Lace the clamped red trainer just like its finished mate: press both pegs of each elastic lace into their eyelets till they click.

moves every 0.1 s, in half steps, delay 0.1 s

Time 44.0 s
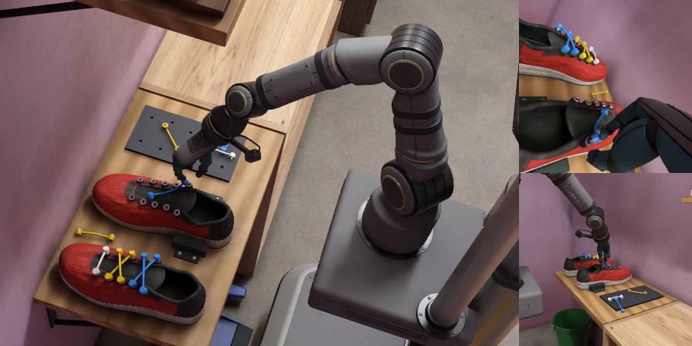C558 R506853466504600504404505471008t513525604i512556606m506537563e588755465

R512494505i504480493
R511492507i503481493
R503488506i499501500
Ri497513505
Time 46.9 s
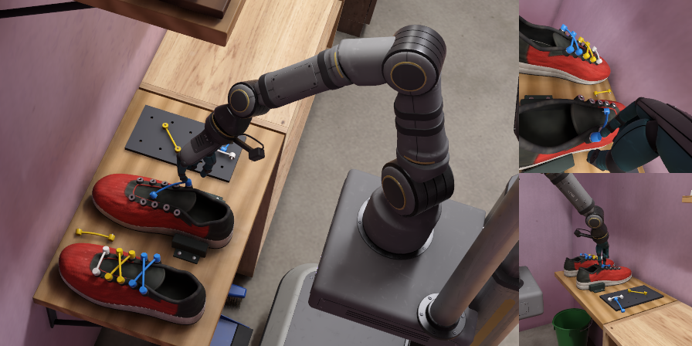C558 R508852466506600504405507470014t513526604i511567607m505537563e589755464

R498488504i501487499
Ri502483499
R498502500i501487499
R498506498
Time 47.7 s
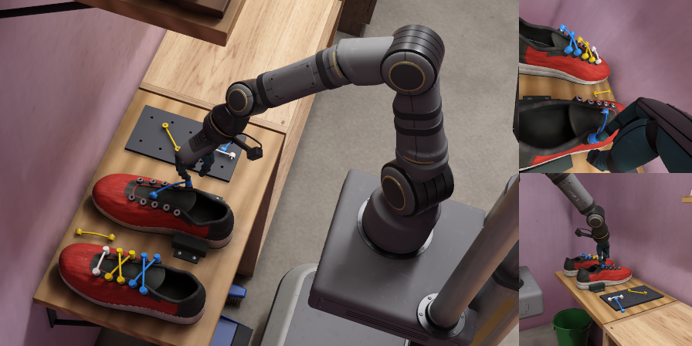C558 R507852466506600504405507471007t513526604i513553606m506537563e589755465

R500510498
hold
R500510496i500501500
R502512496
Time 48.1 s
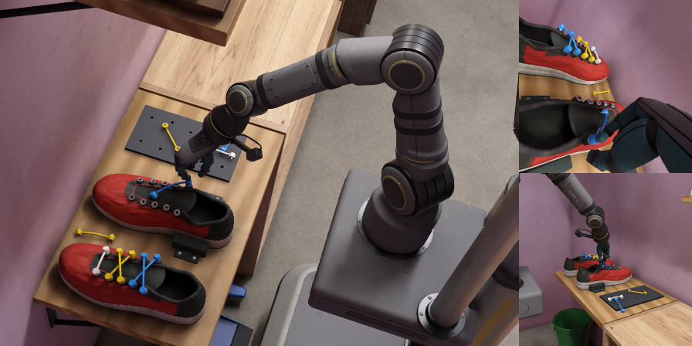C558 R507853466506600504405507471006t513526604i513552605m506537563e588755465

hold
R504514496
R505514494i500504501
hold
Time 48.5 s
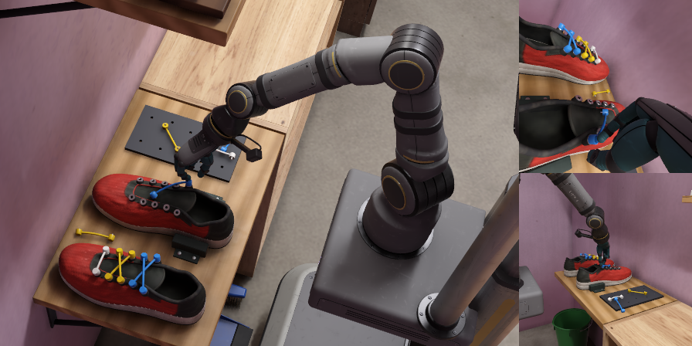C558 R507853466505600504405506471005t513526604i513551605m506537563e588755465

hold
R506508499i499505501
R508500501
R504492504i499505502
R497484506
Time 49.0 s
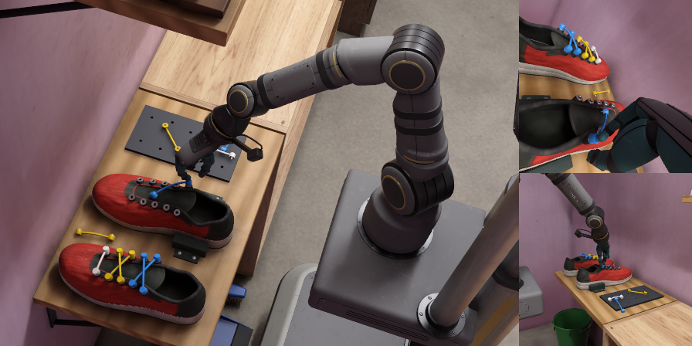C558 R508853466506600504405507471007t513526604i513553605m505537563e589755465

R483480506i500503501
R473482508i500498499
R475488506
Ri500497499
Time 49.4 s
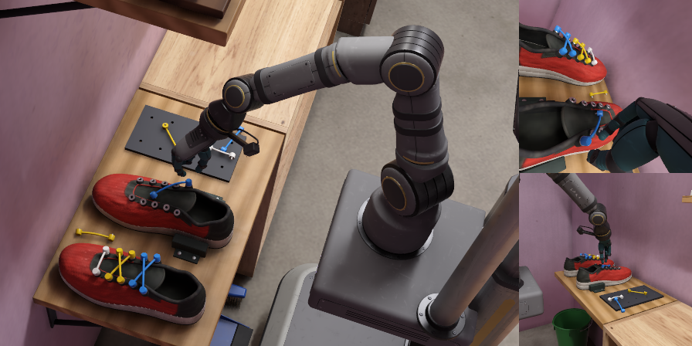C558 R505850467507600504405507470007t513526604i512555606m505537563e588755464

hold
hold
hold
R494502497500520500500
R488504495500542500500
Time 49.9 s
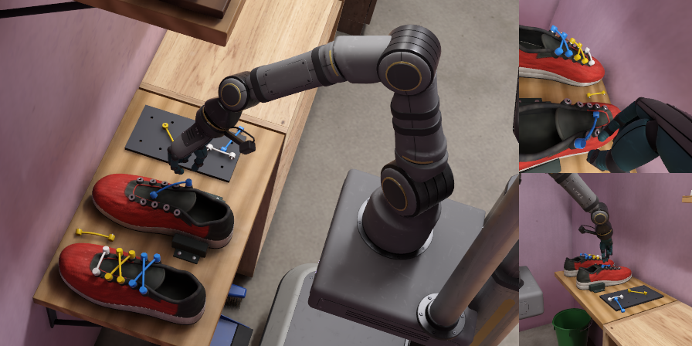C558 R504849467507600504405507471007t513526604i513553605m505537563e587755465

R483504492502562498500
R479504490502574498500
R477504488500578498500
R475502488500580500500
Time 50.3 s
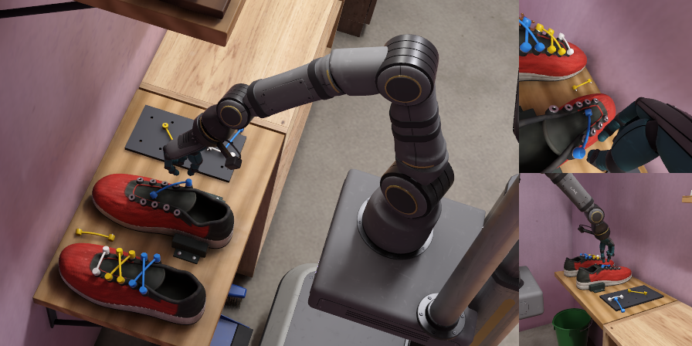C558 R501851466509600502401509505007t513526604i513553605m505537563e586754459

R475502490500582500500
R473502489502588500500
R473504489502594500500
R471504489502598498500
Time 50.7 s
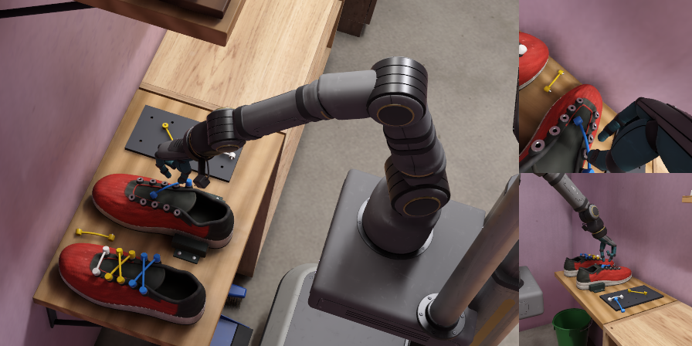C558 R497851464510599497411510545007t513526604i513553605m505537563e581755448

R473504489502596498500
R475504492500584498500
R481504492500568500500
R488504495500542500500
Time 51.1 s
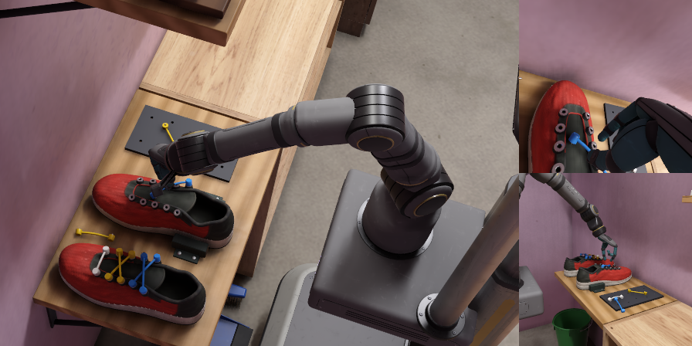C558 R491852463507599492452511587007t513526604i513553605m505537563e573760439

hold
hold
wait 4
R500498504
hold
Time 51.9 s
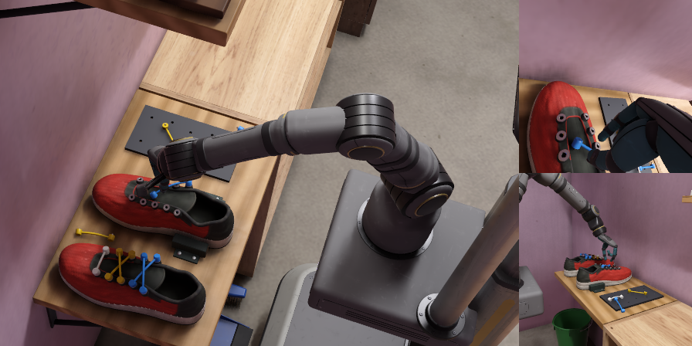C558 R490852463506599491464511593007t513526604i513553605m505537563e569762436

hold
hold
R500502502
R502516500
R502530498
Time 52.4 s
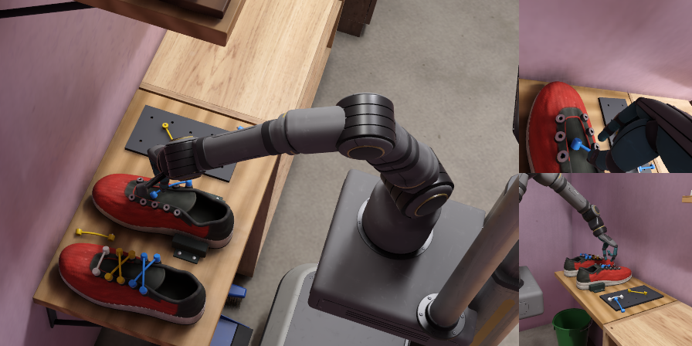C558 R490852463506599491463511592007t513526604i513553605m505537563e569762437

R504538498
R502536500
R502526502
hold
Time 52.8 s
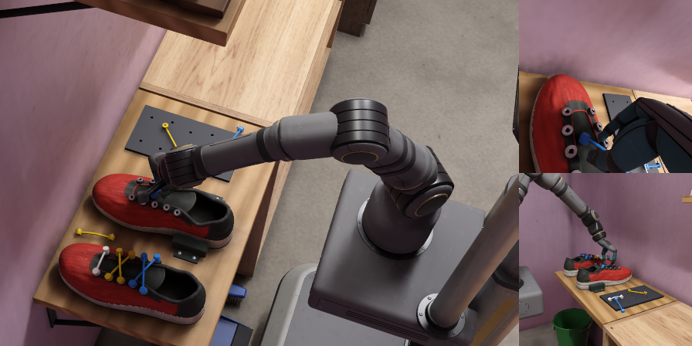C558 R491858463506599491463511592007t513526604i513553605m505537563e567764435

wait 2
Rt500502500i500498500
Rt500504500i501496500
Rt500504500
Rt500504500i501496500
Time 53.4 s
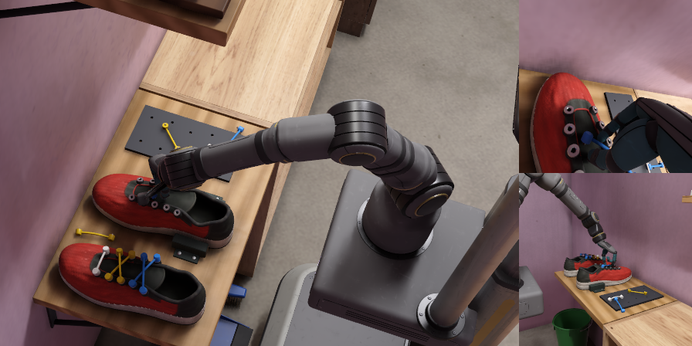C558 R491859463506599491463511592004t513527604i513551605m505537563e567764435

Rt500504500i500496500
Rt500504500i500496500
Rt500504500i500496500
Rt500505500i501495500
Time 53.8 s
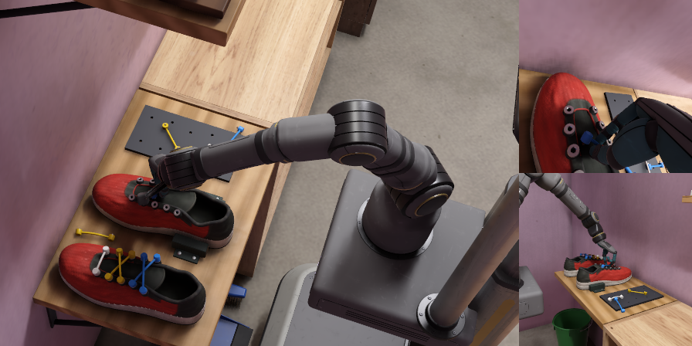C558 R491859463506599491463511592000t513532605i514547605m505537563e567764435

Rt500506500i501495499
Rt500507499i501494498
Rt500509499i501493498
Rt500507498i501493498m500500499
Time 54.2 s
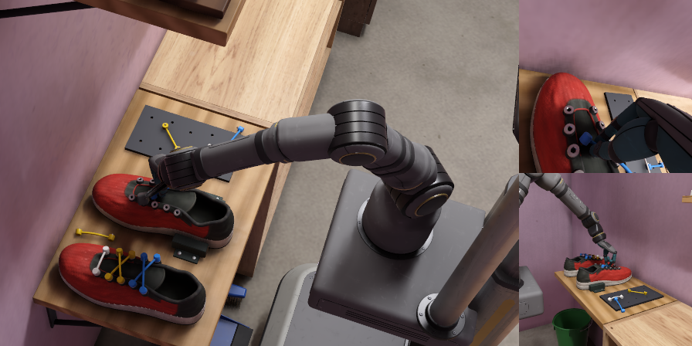C558 R491859463506599491463511592000t513533606i514546606m505537563e567764435

Rt501510496i502489496m500500497
Rt501512496i502487495
R500498500m500500497
R500488498498494500500m500500497
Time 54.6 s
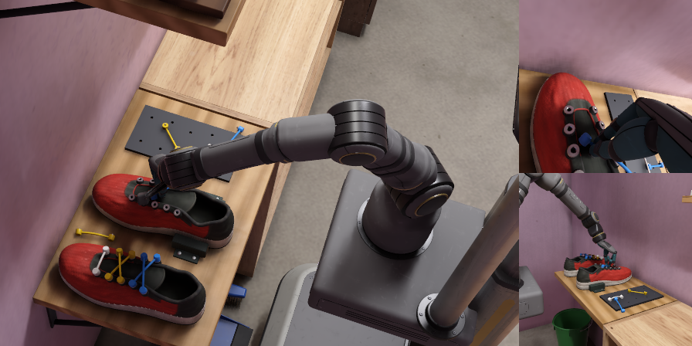C558 R491859463506599491463511592000t513533606i514544606m505537560e567764435

R503476494498486500500
R505468486496470500500m500500497
R510468479494458497500
R513474473492446495500m500500497
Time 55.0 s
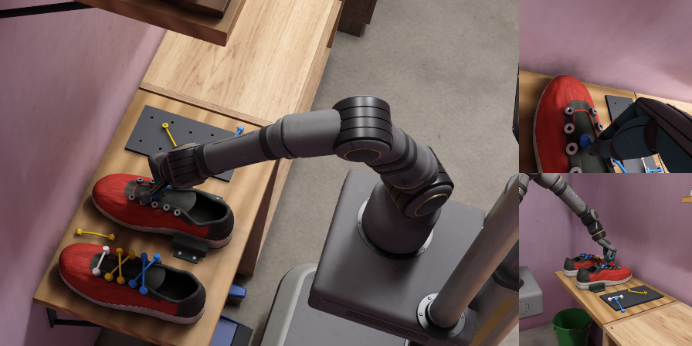C558 R491856461507599491457511590000t514533606i514543605m506537557e569762436

R517482473492444495500
R514490475494446495500
R512494479496456496500
R507496487496472498500
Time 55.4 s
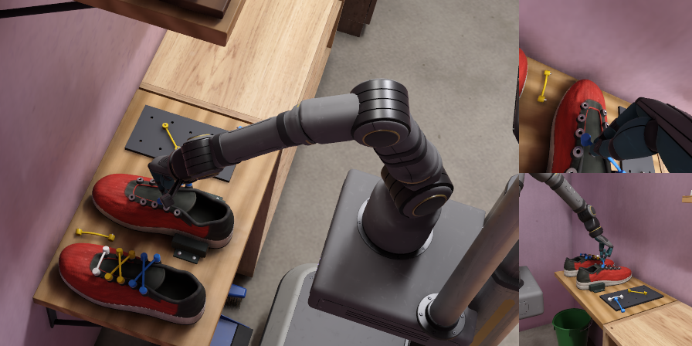C558 R494853456512599490432516572000t514533606i514543605m506537554e575758441

hold
R500498498498496500500
hold
hold
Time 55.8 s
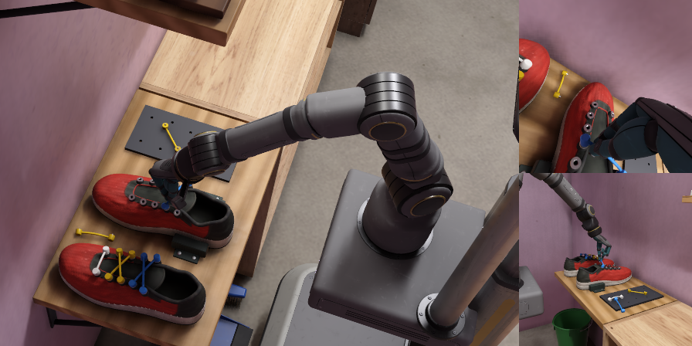C558 R495853454515598490424518562000t514533606i514543605m506537554e577757443

hold
hold
R498502502
R496506504
R498508504
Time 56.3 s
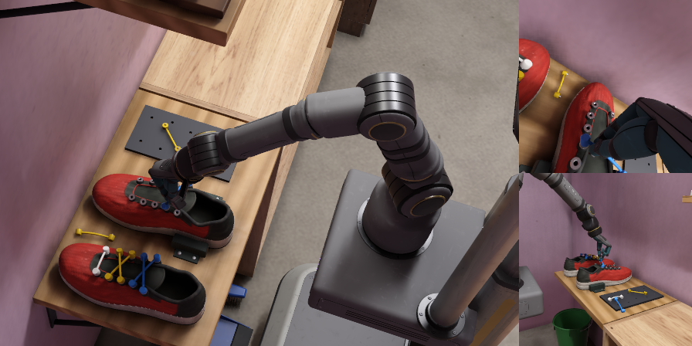C558 R495853454515598490424518562000t514533606i514543605m506537554e577757443

R500508504
hold
hold
hold
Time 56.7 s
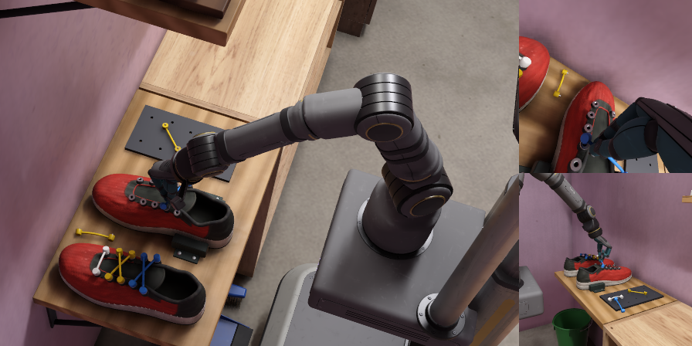C558 R494854455515598490424518562000t514533606i514543605m506537554e576758442

hold
R498500502
R496500504t500508497i501495498m500500502
R496498504t499499499i499504500m500500505
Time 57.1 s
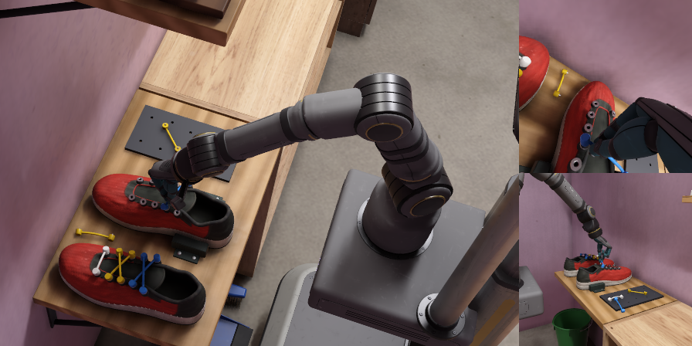C558 R494854455515598490424518562000t514533606i514543605m506537554e576758442

R498492504t499493498i499510500m500500507
R504482502500508498500t499493498i498512500m500500506
R508474503498518498500t500493498i499511498
R514478501496532498500t500494499i499505499
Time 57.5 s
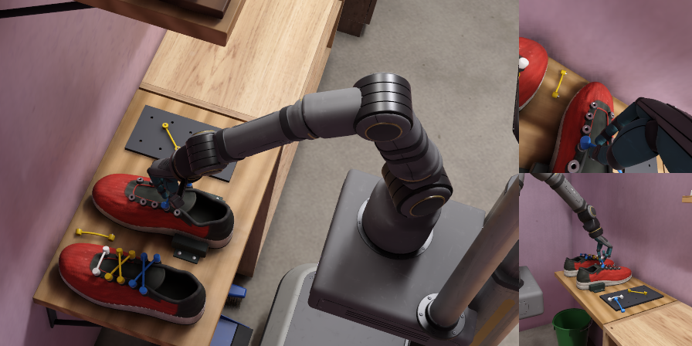C558 R494853455515598490424518563001t512529604i513549606m506537561e576758443

R518486502496540498500t501496500i500501500
R516494499498534498500i500499501
R508498501498520498500
hold
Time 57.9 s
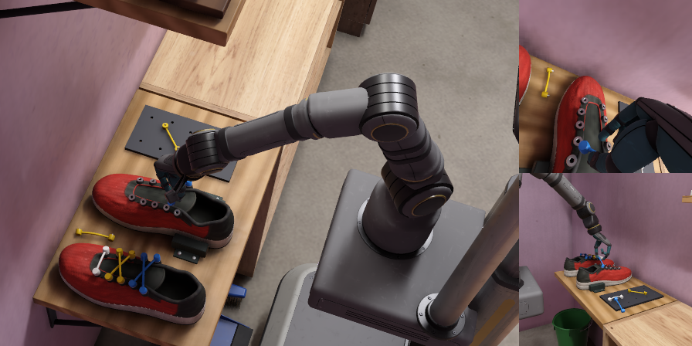C558 R496851456514598486436520575009t512524604i513554605m506537562e578757442

Rt502500501
hold
hold
Rt502500501
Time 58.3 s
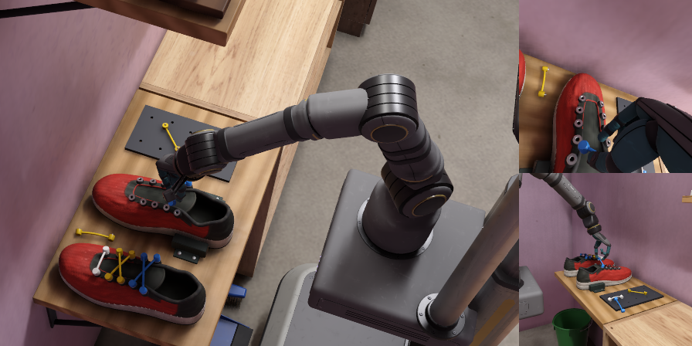C558 R497851456514598485441521578008t512525604i513553605m506537562e577757442

hold
R502498500t501504500i501495500
R502498498t500506500
R505498494i500495500
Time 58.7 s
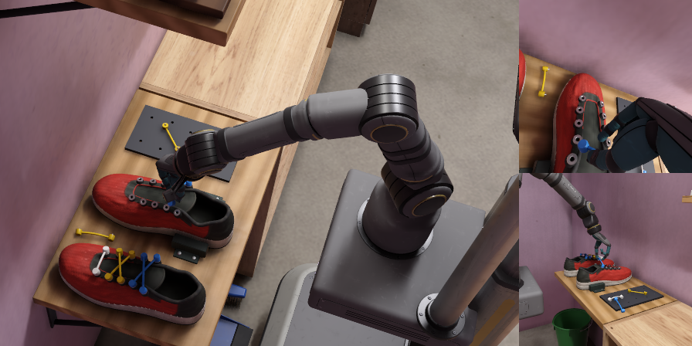C558 R497851456514598485441521578006t513526605i513552606m506537562e577757442

R505498494t500504499i500496499
R505498494500498500500t501501500i500498500
R500498496502494500500
R494502497502484500500
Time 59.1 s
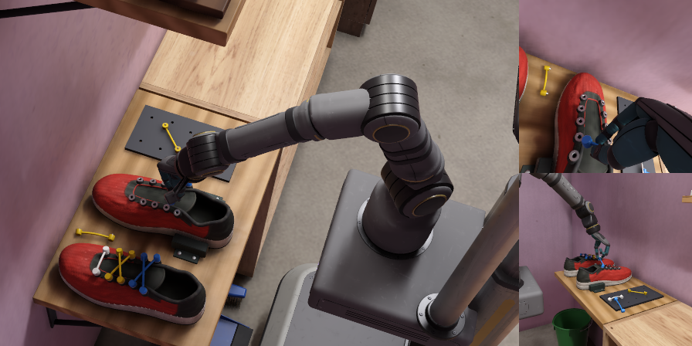C558 R498850455514598485441521578000t512533604i514547605m506537562e578757441

R484506499504472502500
R480510500502466502500
R480512502502468504500
R486510503502476502500
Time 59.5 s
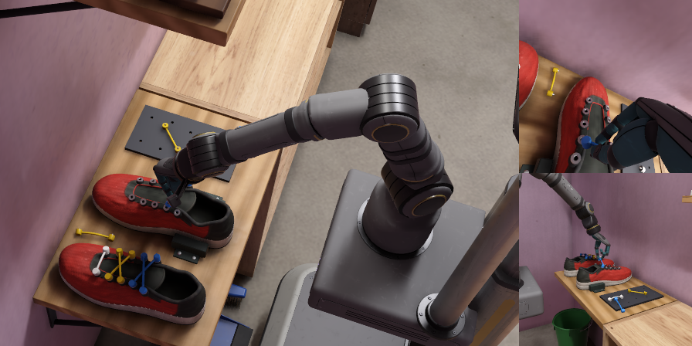C558 R496851454515598488431519570000t512532604i513547606m506537562e577757442

R492508501
Rt502499500
hold
hold
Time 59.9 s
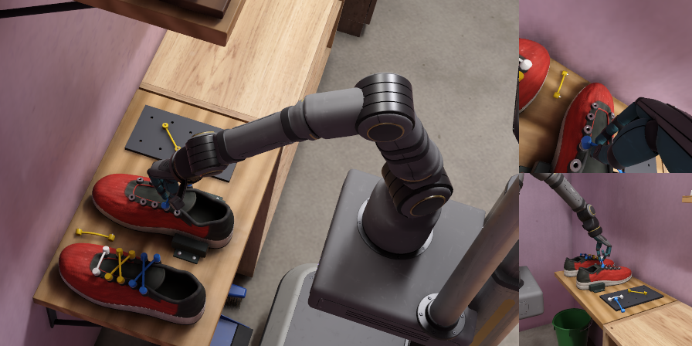C558 R494853454515598491424518562000t512532604i513547606m506537562e576757442

hold
R499498510500520500500t503498501i500502500
R496500520500542500500t503493501i499506500
R493502528500570500500t503492500
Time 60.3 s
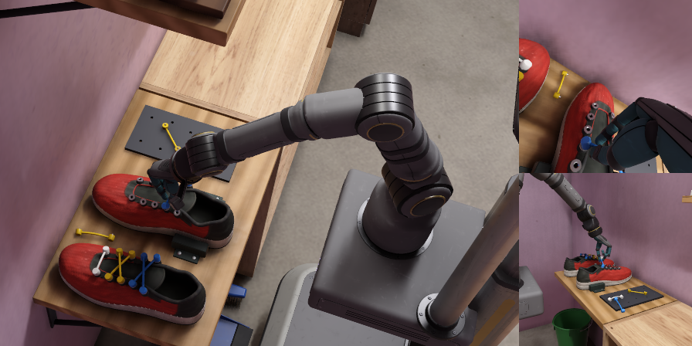C558 R494853454515598490425518564000t512531605i514547606m506537562e576757442

R493506530502590502500
R493506528504602502500t502495499
R494508526506608503500t501497500
R494508522506610501500t500499500
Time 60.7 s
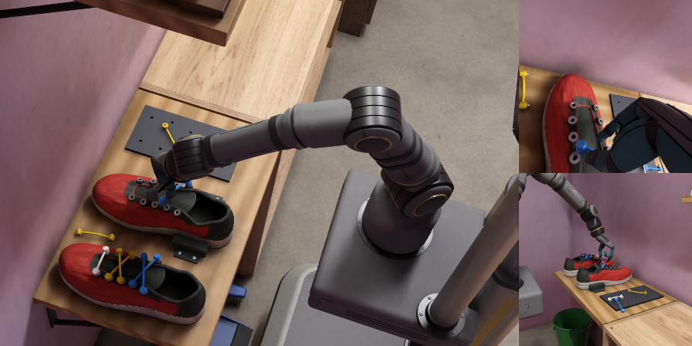C558 R493853459510598486454517587008t514524605i513552606m506537562e571761438

R494508518504608500500
R495508512502596500500t499501500
R495506506502578500500t499502500
R496504502502552498500
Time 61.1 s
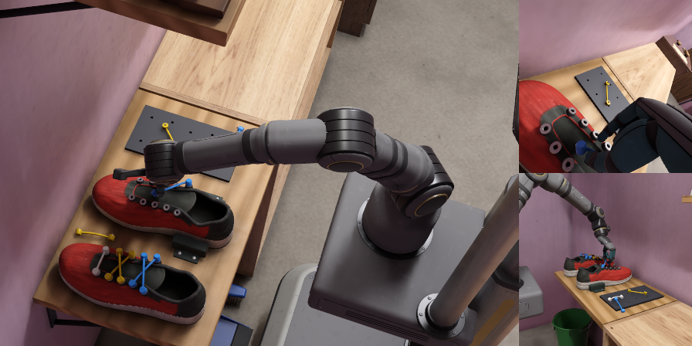C558 R492855464499599485521515597009t514523604i513553606m506537562e562769434

R494500499500528498500t500501500
R492500499500512500500
R492500499500506500500
R490500499500504500500
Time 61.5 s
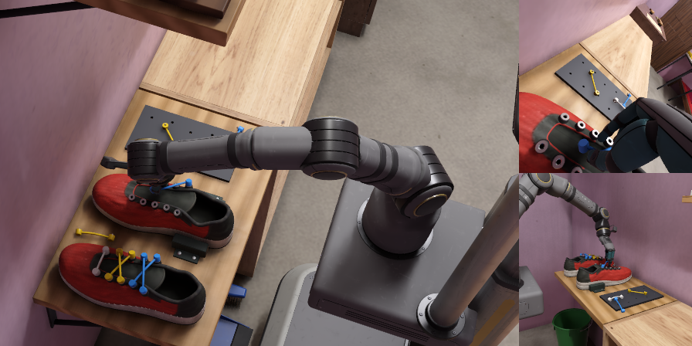C558 R492855464496599487544514589006t513526604i513553606m506537562e558773433

R490498497500504500500t500499501
hold
hold
Rt500501500
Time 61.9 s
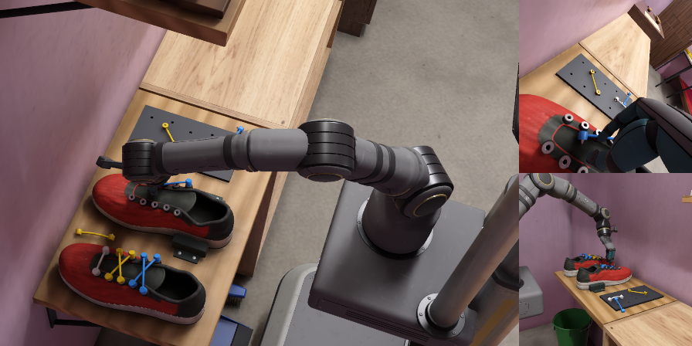C558 R490855464495599487546514588007t513525605i513553606m506537562e556775433

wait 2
R500498504506482497500
R501496508513462495500
R501494510523438494500
R503494512531424495500
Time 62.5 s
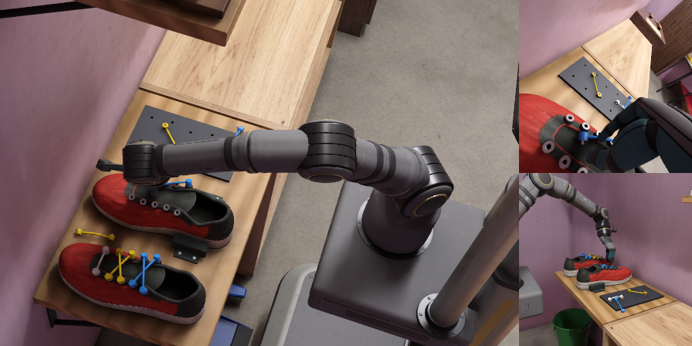C558 R490855464498599489539511592007t513525605i513553606m506537562e557774432

R505496513532418497500
R505500511532422499500
R505508507524442500500
R504518504516462501500
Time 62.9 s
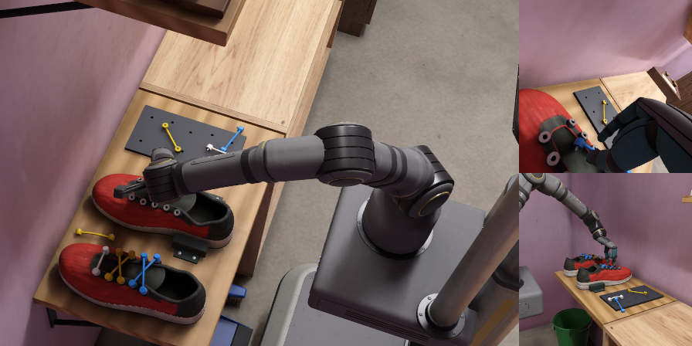C558 R490854466501600507495493600007t513525605i513553606m506537562e563769428

R502526504
R502528504
R500520502
hold
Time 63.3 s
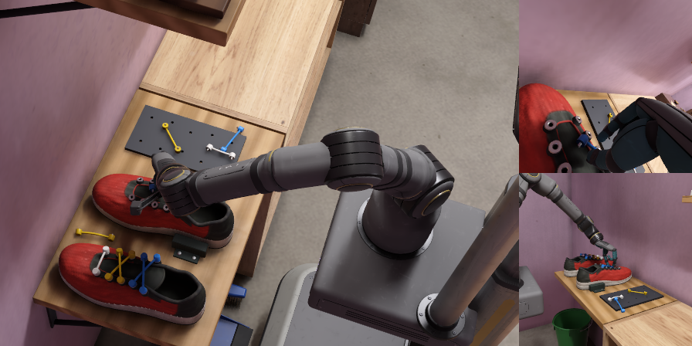C558 R490858466499599514479486597007t513525605i513553606m506537562e565769426

hold
R500502502
Rt500499500
hold
Rt500505500i501494500
hold
Rt500505500i501494500
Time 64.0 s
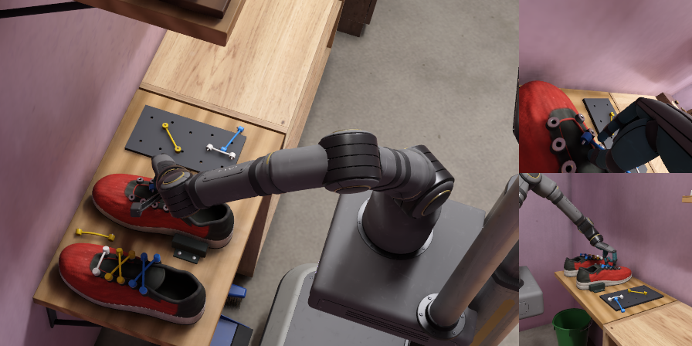C558 R490859466499599514479486597005t513527604i513553606m506537562e564770425

Rt500505500i501495500
Rt500505500i500499500
Rt500505500i500500499
Rt500506500i500500499
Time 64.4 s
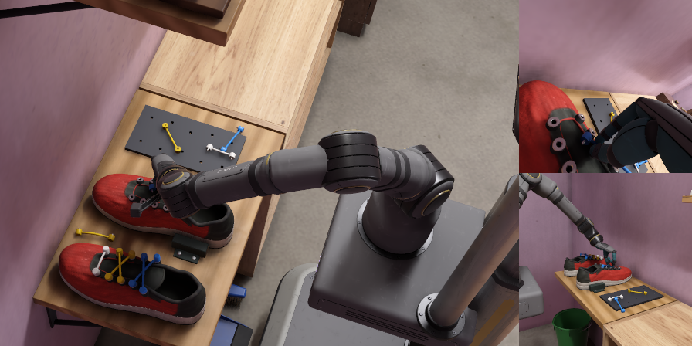C558 R490859466499599514479486597000t513532605i514547607m506537562e564770425

Rt500507499i500500499
Ri501494499
Rt501508497i502488497m500500499
Rt501510496i502487495m500500497
